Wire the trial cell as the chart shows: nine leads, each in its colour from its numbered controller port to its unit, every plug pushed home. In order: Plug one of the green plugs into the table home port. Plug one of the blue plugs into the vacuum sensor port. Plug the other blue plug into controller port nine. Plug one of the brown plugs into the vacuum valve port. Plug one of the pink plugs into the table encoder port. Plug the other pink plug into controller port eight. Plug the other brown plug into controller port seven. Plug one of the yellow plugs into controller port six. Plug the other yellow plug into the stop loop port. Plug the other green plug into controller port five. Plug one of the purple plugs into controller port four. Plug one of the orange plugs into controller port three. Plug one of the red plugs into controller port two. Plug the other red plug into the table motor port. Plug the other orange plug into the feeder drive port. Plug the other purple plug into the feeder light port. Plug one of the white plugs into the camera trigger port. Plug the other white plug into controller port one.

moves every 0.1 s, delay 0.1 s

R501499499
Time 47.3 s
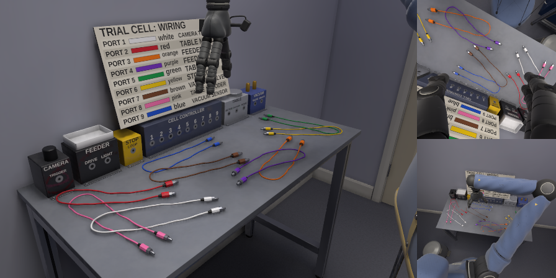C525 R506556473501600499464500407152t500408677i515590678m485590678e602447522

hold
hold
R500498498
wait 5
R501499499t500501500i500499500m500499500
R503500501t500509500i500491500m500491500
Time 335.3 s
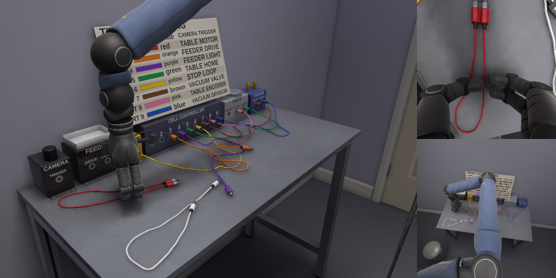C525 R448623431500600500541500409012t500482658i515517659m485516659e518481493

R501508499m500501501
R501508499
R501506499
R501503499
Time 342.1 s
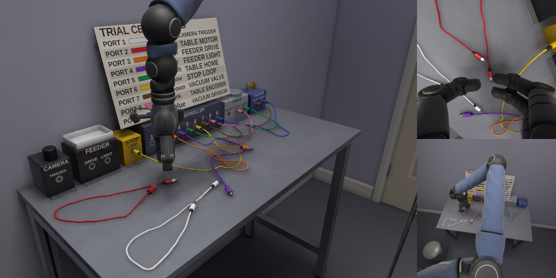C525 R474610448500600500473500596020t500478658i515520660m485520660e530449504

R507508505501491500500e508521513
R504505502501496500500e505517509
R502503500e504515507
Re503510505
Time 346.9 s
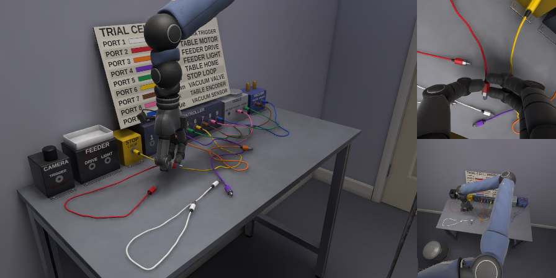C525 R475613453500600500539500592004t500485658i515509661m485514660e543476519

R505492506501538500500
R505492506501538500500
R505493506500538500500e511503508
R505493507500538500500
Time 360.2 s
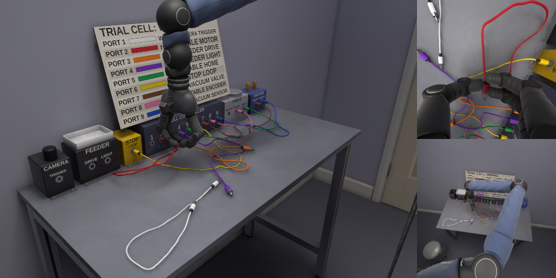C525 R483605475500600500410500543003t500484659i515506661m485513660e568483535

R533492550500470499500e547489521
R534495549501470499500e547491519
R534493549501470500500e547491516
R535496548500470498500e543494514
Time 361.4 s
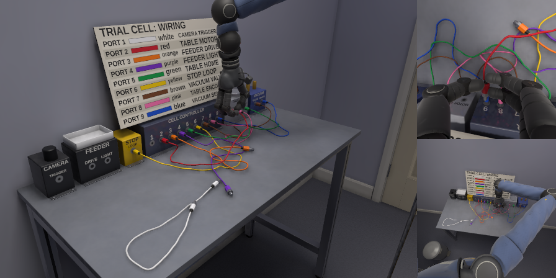C525 R528605540514598514433519429003t500484659i515506661m485513660e612474549

R520522527e507509501
R508518521
R496511517
R491504512
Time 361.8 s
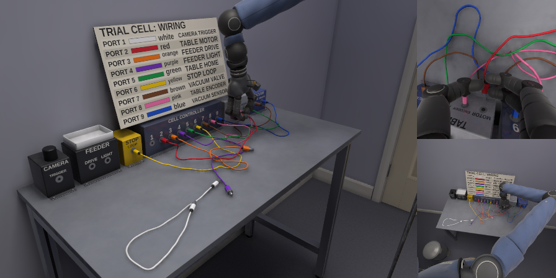C525 R534614553517597517434524429003t500484659i515506661m485513660e612477549

R492500507
R494498503
R497498502
R498498501
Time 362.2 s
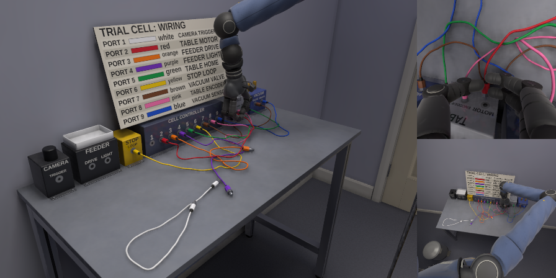C525 R530615556517597517434524429003t500484659i515506661m485513660e610478549

R499498500
hold
R500498499
hold
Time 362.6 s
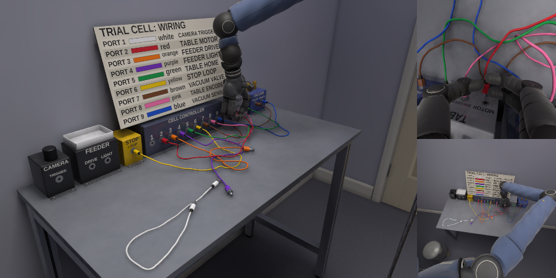C525 R530615557517597518434524429003t500484659i515506661m485513660e610478548

hold
hold
hold
hold
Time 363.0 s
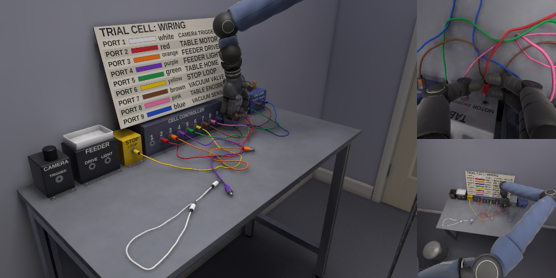C525 R530615557516597518434524429003t500484659i515506661m485513660e610478548

hold
hold
hold
hold
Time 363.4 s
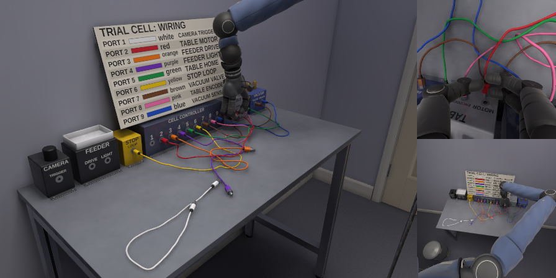C525 R530615557516597518434524429003t500484659i515506661m485513660e610478548

hold
hold
hold
hold
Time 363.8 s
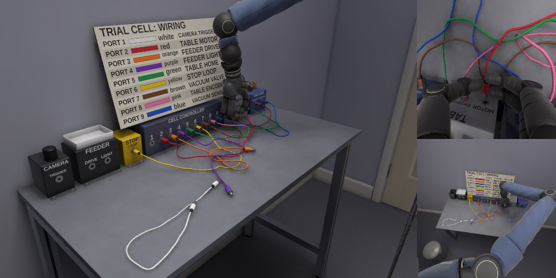C525 R530615557516597518434524429003t500484659i515506661m485513660e610478548

hold
R499499499500501499500
R498499500499502499500
R497499501
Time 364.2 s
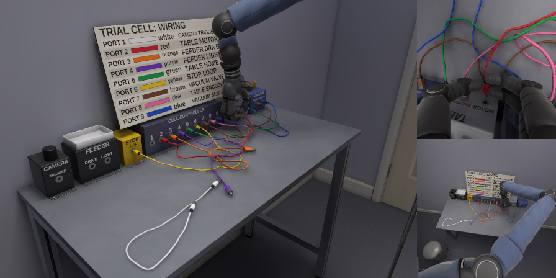C525 R529615557518597517433524430003t500484659i515506661m485513660e608478548

R497499502
R497498503
R497498503
R497498503
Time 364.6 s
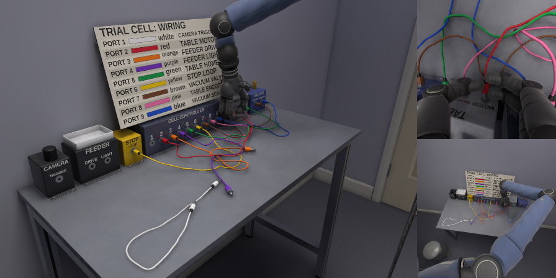C525 R528616559518597516433524430003t500484659i515506661m485513660e607478548

R496498502t500518489m500485493
R496497503
R496497504
R495498504i500483490m500485491
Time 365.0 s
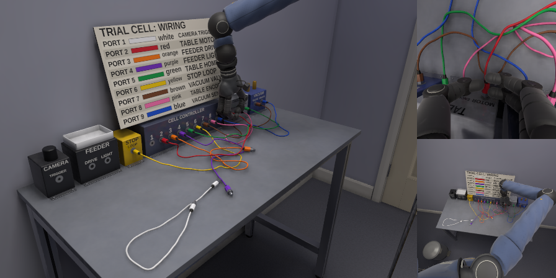C525 R527615560518597516433524430003t500485659i515506661m485513661e605478548

R494498505
R493498506
R493498506
R500498499500501500500
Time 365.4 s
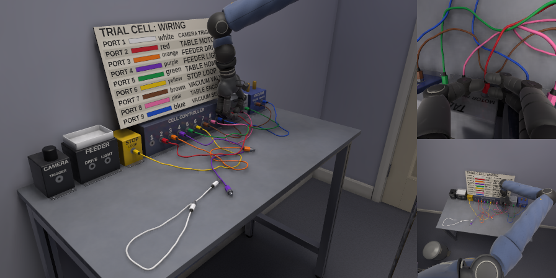C525 R526616560517597517434524429003t500485659i515506661m485513661e605479548

hold
hold
hold
hold
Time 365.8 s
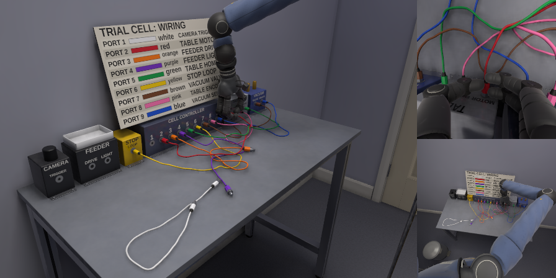C525 R526616560517597517434524429003t500484659i515506661m485513660e605479548

hold
R500497499
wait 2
Rt500517489i500486490m500487492
R500496498t500508495i500497495m500495496
Rt500497499i500510498m500504499
R501497498t500493501i500512499m500507500
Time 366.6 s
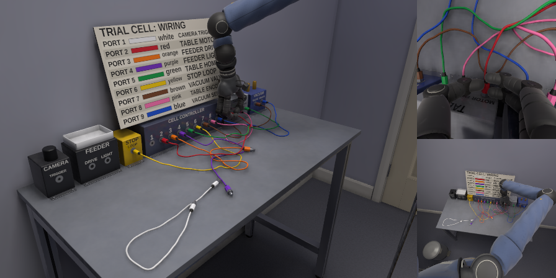C525 R526616560517597517434524429004t500485659i515507661m485513660e605478548

R501497498t500492501i500514500m500508500
R501497498t500495500i500508501m500507501
R501493496t500499499m500505500
R502490495
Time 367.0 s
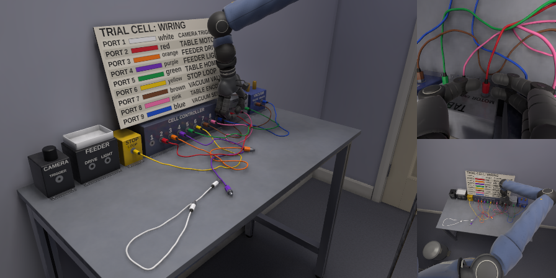C525 R526615560517597517433524429021t500477659i515521660m485522660e606478548

R506490492m500499500
R510491488500499500500
R514489483500494500500
R516487478500488500500
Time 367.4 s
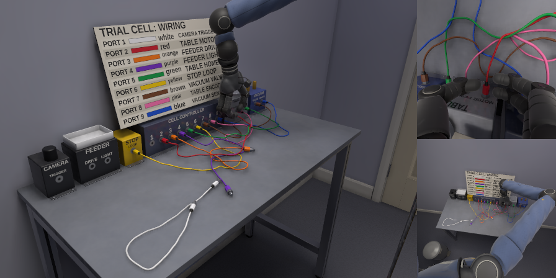C525 R529611556517597517435524428021t500478659i515521660m485522660e611477549

R514488477499479500500m500499500
R509491478498470500500e522495501
R503495481497463501500e522496502
R499497483496459501500e522499502
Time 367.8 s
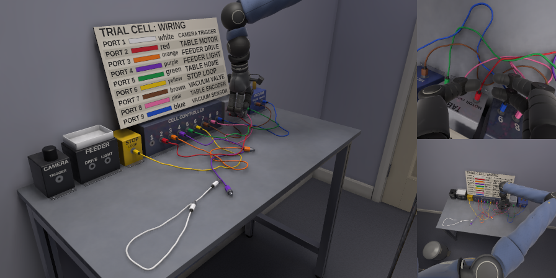C525 R533607547509597520465522409021t500478659i515521660m485521660e621474550

R499498483496456500500
R498498483497455500500
R497499484497455499500
R496499485496455499500e515499500
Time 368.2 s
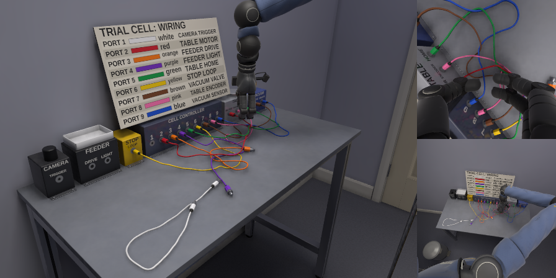C525 R532607540497598517530517406020t500478659i515521660m485521660e630475550

R497498484496455499500
R500498482497455498500
R502498479498454498500
R503498477498455498500e503499500
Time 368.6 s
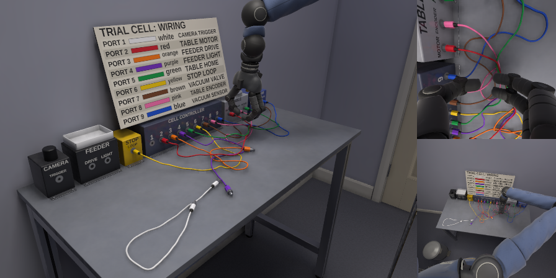C525 R531607532491599508584512447020t500478659i515521660m485521660e634475550

R504499475498455497500e498496500
R504498476499455497500e495497500
R505499476500455496500e490499500
R504498476500455496500e487498500
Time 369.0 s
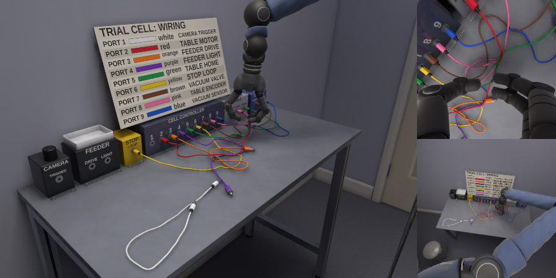C525 R533607522492600500599508513020t500478659i515521660m485521660e631473550

R504499476500455497500e486495500
R504499475501455497500
R504500475502457497500
R503502476502461498500
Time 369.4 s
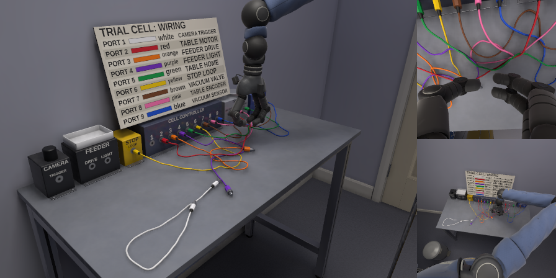C525 R535607511498600498568503573020t500478659i515521660m485521660e624471550

R503504479501468498500e490507500
R504507481501475499500e490511499
R503509486501485499500e493508500
R502507491500492500500
